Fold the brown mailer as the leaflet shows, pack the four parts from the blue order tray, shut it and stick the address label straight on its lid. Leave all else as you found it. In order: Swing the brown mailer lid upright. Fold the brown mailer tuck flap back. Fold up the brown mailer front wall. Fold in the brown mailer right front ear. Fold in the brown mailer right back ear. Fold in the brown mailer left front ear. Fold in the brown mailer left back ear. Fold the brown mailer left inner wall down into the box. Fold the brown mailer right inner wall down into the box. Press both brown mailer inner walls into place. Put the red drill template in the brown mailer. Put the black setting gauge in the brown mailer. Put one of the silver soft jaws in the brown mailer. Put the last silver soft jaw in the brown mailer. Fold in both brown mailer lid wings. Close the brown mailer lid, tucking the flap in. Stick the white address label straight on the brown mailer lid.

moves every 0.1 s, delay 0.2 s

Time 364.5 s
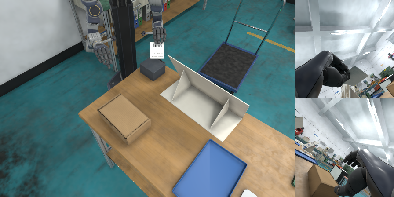C552 R454665442530554421521416451070t515505624i521590626m504590625r488590622l473591608e406712546 L519660480503520402507598520000t516458624i522448626m505449625r488449622l472451609e524709605

R497499499498506499500e516502507 L496500495501494499500
R498499500498506499500 L496500494500493499500
R497498499498506498500e516501507 L496499494500493499500
R497498499498505498500 L496498495500493499500
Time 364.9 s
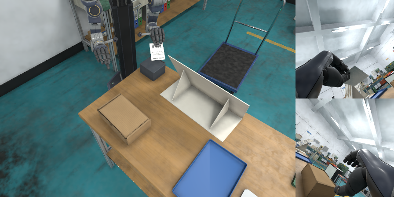C552 R452665441524551417515414452070t515505624i521590626m504590625r488590622l473591608e414713549 L518660477514521403507597522000t516458624i522448626m505449625r488449622l472451609e510709602

R497499500499504499500e509500504 L497498496500495499500
hold
R500499501 L499498501
hold
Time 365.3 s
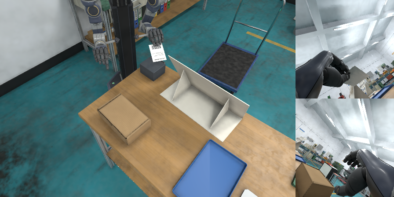C552 R451664441520549415511413452070t515505624i521590626m504590625r488590622l473591608e418714551 L517659475522521405506597523000t516458624i522448626m505449625r488449622l472451609e500707600

hold
hold
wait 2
B501496502
B502490505
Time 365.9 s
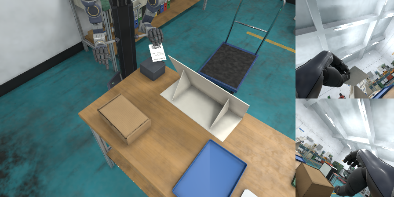C552 R451664441520549415511413452070t515505624i521590626m504590625r488590622l473591608e419714551 L517659475521521405506597523000t516458624i522448626m505449625r488449622l472451609e500707600

B503483509
B504476513
B506469516
B507463519
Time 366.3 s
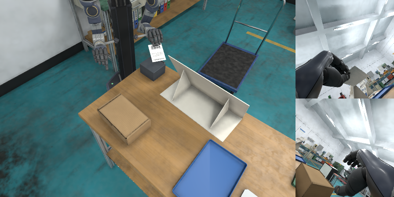C552 R450664438522549416512413453070t515505624i521590626m504590625r488590622l473591608e413714547 L515659474523521405506597523000t516458624i522448626m505449625r488449622l472451609e494707597

B508458522
L499500500 B509453525
B510448528
B511444530
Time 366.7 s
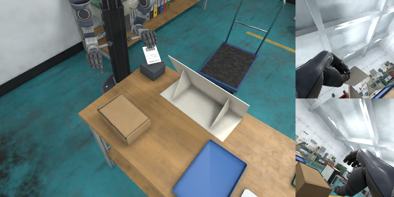C552 R443664429527549417515413453070t515505624i521590626m504590625r488590622l473591608e399714534 L506659469529521407504597523000t516458624i522448626m505449625r488449622l472451609e476707590

B512441532
B513437533
B514434535
B514432536
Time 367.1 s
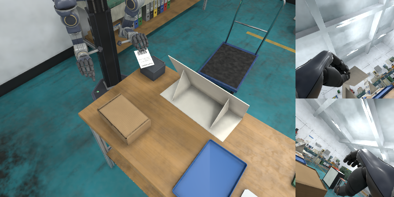C552 R435664415535549420519413455070t515505624i521590626m504590625r488590622l473591608e381714515 L494659461538521410502597523000t516458624i522448626m505449625r488449622l472451609e452707578

B514431537
Lt502481492r500503499 B515431537
B515431537
B514432536
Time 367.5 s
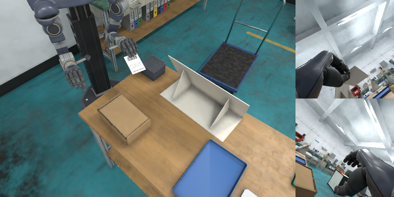C552 R427664397544549424524413457070t515505624i521590626m504590625r488590622l473591608e362714490 L480659449548521415500597523000t516458624i522448626m505449625r488449622l472451609e425707561

B514433536
B513435535
B513437533
B512440531
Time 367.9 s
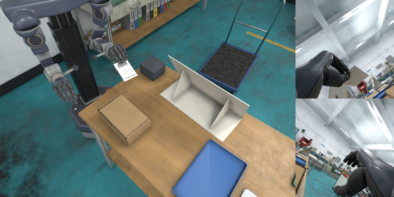C552 R421664378552549430529413460070t515505624i521590626m504590625r488590622l473591608e346714464 L468659436557521421497597523000t516458624i522448626m505449625r488450622l472451609e401707541

B511444530
B510449528
B509454525
B508460521
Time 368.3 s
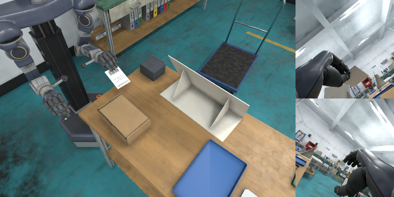C552 R417664361558549435532413463070t515505624i521590626m504590625r488590622l473591608e335714441 L459659423565521426495597523000t516458624i522448626m505449625r488450622l472451609e383707523

B507465518
B505471515
Lt501481492r501503498 B504477512
B503484509
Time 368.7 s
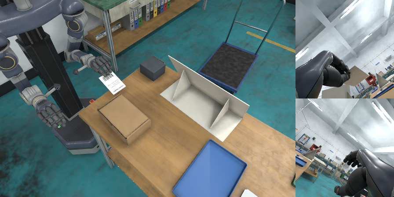C552 R416664350562549439535413465070t515505624i521590626m504590625r488590622l473591608e329714425 L453659415569521431493597523000t516458624i522448626m505449625r488450622l472451609e372707510

B502491505
Li497514494m500504498r500501499 B501496503
B500495506
B500490513
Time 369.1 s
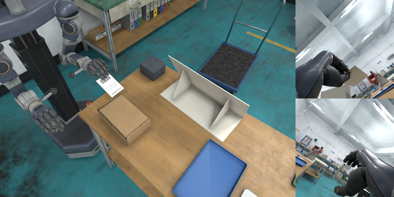C552 R416664346564549441536413466070t515505624i521590626m504590625r488590622l473591608e328714421 L452659412571521432493597522000t516458624i522448626m505449625r488451621l472451609e369707506

B500483522
B501475531
B501469539
B502464546
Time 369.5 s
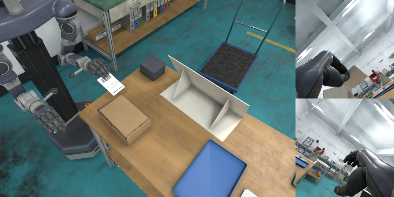C552 R419664346567549444537413468070t515505624i521590626m504590625r488590622l473591608e327714414 L452659413574521436492597522000t515458624i518448626m504449625r488451620l472451609e363707502

B502459553
B503454559
Lr500500501 B503449564
B504446569
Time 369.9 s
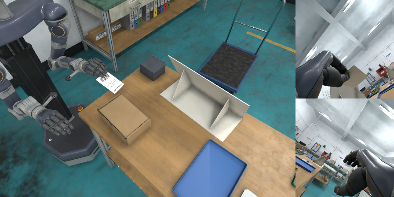C552 R428664344574549454542413474070t515505624i521590626m504590625r488590622l473591608e326714396 L449659415583521448488597520000t515458624i518448626m504449625r488451620l472451609e347707488

B504443574
Lt501481492r500502499 B505440577
B505438579
B505437580
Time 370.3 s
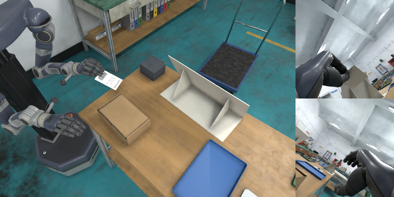C552 R440664343582549472546413484070t515505624i521590626m504590625r488590622l473591608e330714371 L446659417592521467484597517000t515458624i518448626m504449625r488450622l472451609e330707466

B505437580
B505438580
B505439578
B505441576
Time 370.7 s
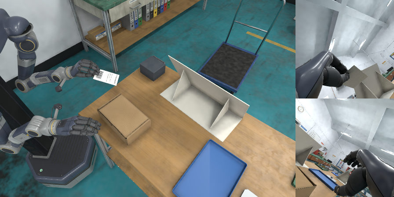C552 R454664345587549493549413496070t515505624i521590626m504590625r488590622l473591608e341714345 L441659418597521491481597513000t515458624i518448626m504449625r488451621l472451609e317707437

Li502515493 B505443573
B504446569
B503450564
Li497512495 B503455558
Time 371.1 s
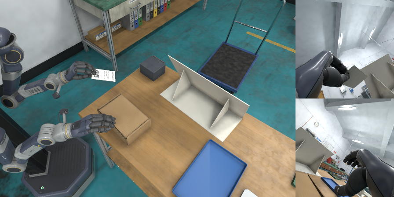C552 R467664350586549513549413507070t515505624i521590626m504590625r488590622l473591608e356714325 L438659418597521514478597508000t516458624i522448626m504449625r487450621l472451609e312707409

B502460552
B501465545
B501471537
Li497513494 B501477529
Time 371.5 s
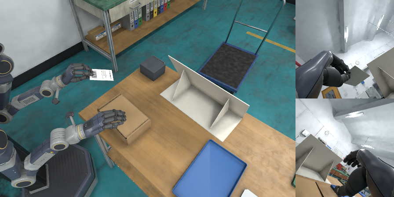C552 R476664356582549528547413515070t515505624i521590626m504590625r488590622l473591608e370714313 L435659418593521530477597504000t517458624i523448626m504449625r487450621l472451609e313707388

B501483521
B500490513
B500495506
B501492504
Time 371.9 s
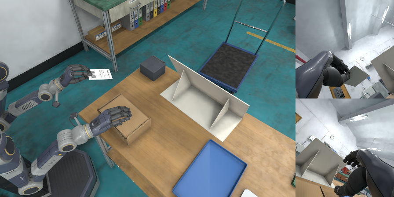C552 R479664359580549535545413519070t515505624i521590626m504590625r488590622l473591608e376714308 L434659418590521538477597502000t516458624i522448626m504449625r487450621l472451609e314707380

B502481507
B502467512
B503456516
B504448519
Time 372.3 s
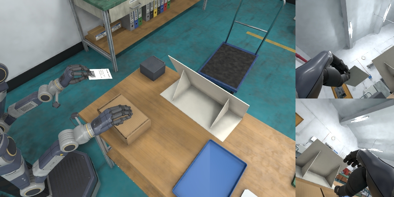C552 R481664358579549536544413521070t515505624i521590626m504590625r488590622l473591608e381714302 L434659416590521539477597501000t516458624i522448626m504449625r487450621l472451609e318707372

B505442521
B506440523
B506441523
B505445521
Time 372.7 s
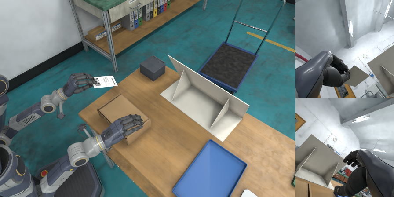C552 R494664345577549541543413523070t515505624i521590626m504590625r488590622l473591608e398714284 L444659400587521545477597500000t516458624i522448626m504449625r487450621l472451609e330707350

Lt498481492i498514494 B504451518
B503460515
B502471511
B501484506
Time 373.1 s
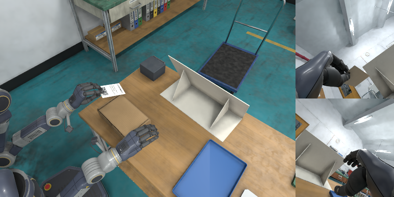C552 R508664335574549546542413525070t515505624i521590626m504590625r488590622l473591608e413714269 L454659387584521550476597499000t516458624i522448626m504449625r487450621l472451609e342707331

hold
hold
hold
hold
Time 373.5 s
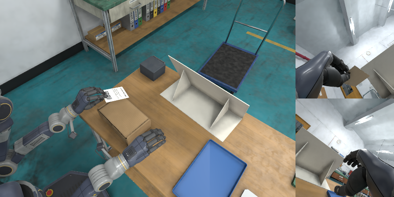C552 R510664333573549547542413526070t515505624i521590626m504590625r488590622l473591608e416714266 L456659384583521552477597499000t516458624i523448626m504449625r487450621l472451609e344707327

hold
hold
hold
hold
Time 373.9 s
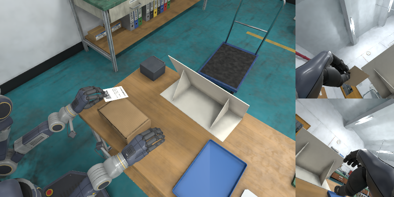C552 R510664333573549547542413526070t515505624i521590626m504590625r488590622l473591608e416714266 L456659384583521552477597499000t516458624i523448626m504449625r487450621l472451609e344707327

hold
hold
hold
R498505503497498502500t500502500i500501500r500497500l500498501e489500522 L501502497500499500500
R498501509496495502500t500507500i500498500m500498500e486498544 L503503495500498499500e502497491
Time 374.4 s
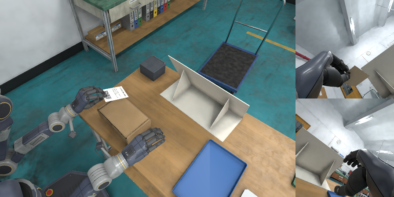C552 R510664333574549547542413526070t515505624i521590626m504590625r488590622l473591608e416714266 L456659384583521552477597499000t516458624i523448626m504449625r487450621l472451609e344707327

R499495511496494501500t500502500m500497500r500498500 L503504495500498499500
R498495510496495500500t500506500m500498500 L502504495500498500500
R498498505t500498500i500498500m500499500 L501501496
R499499500499499500500i500499500 Li497515493r501503499e499502503
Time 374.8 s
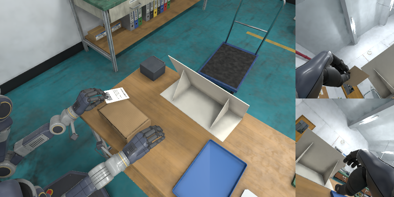C552 R510664337569554549542416534064t515509624i521588626m504588625r488587622l473590609e413712283 L457661382582520554477597498000t516458624i523448626m504449625r487450621l472451609e345705323

hold
Le498503507
Rt500502500i500499500m500498500r500498500
R499500505498497501500t500504500m500499500r500497500l500497500 L502503497501499499500
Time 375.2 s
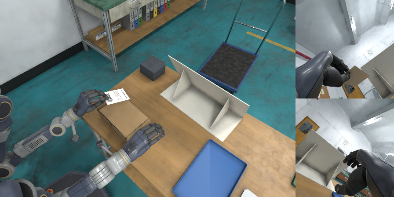C552 R510664338568554549541416536065t515507624i521587626m504587625r488587622l473589609e413712285 L457661381582520554477597498000t516458624i523449625m504449625r488450622l472451609e344706325

R498500513494492502500t500501500i500500499r500499500l500498500 L505506492501497499500
R498499513494493502500t500504500i500499500m500499500r500499500l500498500 L505506493e501498495
Rt501511500i500495500m500496500 Le499501503
R498499500500499500500t500499500i500498500m500498500 Le498502506
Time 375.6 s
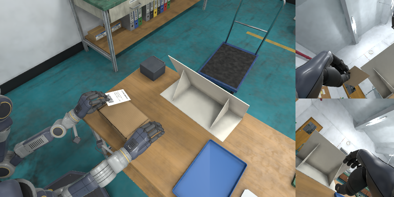C552 R509664341563558551540419543062t515510624i521586625m504586625r488585622l473587609e416710293 L459663380580519556478598498000t516458624i523449625m504449625r488450622l472451609e344705323

R497499504498497501500t499500500r500497500l500497500 L500501496500498499500e500501502
R496499512494493502500t499496500i500499500m500498500l500498500 L504505492500497499500
R496499517492490503500t500501500i500499500m500499500r500495500l500496500 L508508491500496499500
R496499519491489503500t501509499i500495500m500498500 L508508492501496499500
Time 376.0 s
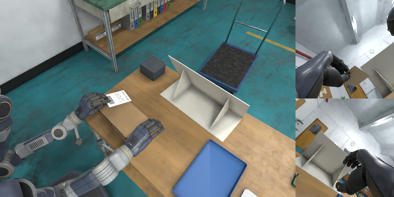C552 R509664344560561551539422548057t515512624i521584625m504584625r488584622l473585609e418708298 L460664378579519558479598498000t516458624i523449625m504449625r488450622l472451609e344706324

R495500518491489503500t500503500i500497500m500497500 L506507492501496499500e504500499
R494500517491489503500t500503500i500495500m500495500r500497500l500497500 L505507492500496499500
R494499517491489503500t500502500i500495500m500495500r500495500l500496500 L505508493500496499500e505502502
R495500517491489503500t500503500i500495500m500495500 L505508493501496499500
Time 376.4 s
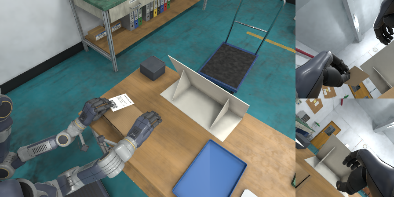C552 R507665352548571551534431564048t515517624i521580625m504581625r488580622l473582609e426702310 L463667375576517563480598497000t516458624i523449625m504449625r488450622l472451609e346705322

R495500517491489503500t500503500i500495500m500495500r500495500l500496500 L504507495501496499500e504502503
R494500516491489503500t500503500i500496500m500495500r500496500l500496500 L503507495500497499500
R494500516491489503500t500503500i500495500m500495500r500495500 L502507496
R494500516492489503500t500503500i500496500m500495500l499496500 L502506496500499500500
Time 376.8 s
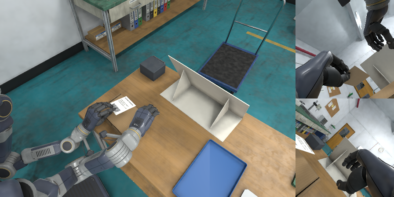C552 R505666360536580547525443578039t515520624i521573625m504574625r488574622l473577609e434695317 L465671373572516568482598496000t516458624i523449625m504449625r488450622l472451609e348706324

R494501516492489503500t500503500i500495500m500495500r500495500l499496500 L502504497
R494501515491489503500t500504500i500496500m500496500l500496500 L501502498
R494501511493491503500t500504500l500496500
R496500505t500504500
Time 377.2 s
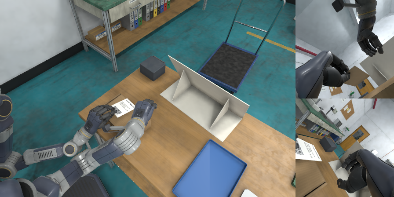C552 R502667367524588541513455588030t515523624i521568625m504568625r488568622l472572609e441689322 L466673371571516569482598496000t516458624i523449625m504449625r488450622l472451609e349706324

Rt500505499i500497499m500498499
Rt500501500i501500500m500499500
Rt500503500i500498500m500499500
Rt500501500i500501500m500501500e505504494 L499500500
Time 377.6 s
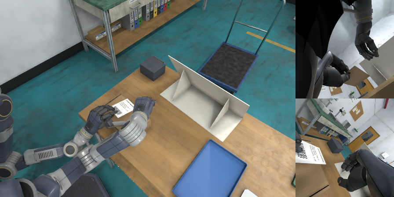C552 R501667369520590538508459591022t515528624i521565625m504566625r488567622l472569609e442688323 L466673371571516569482598496000t516458624i523449625m504449625r488450622l472451609e349706324

Rt500499500i500501500m500501500e512508487
R500499499e515510483
Re515509482
R499500499500500500500e514508482
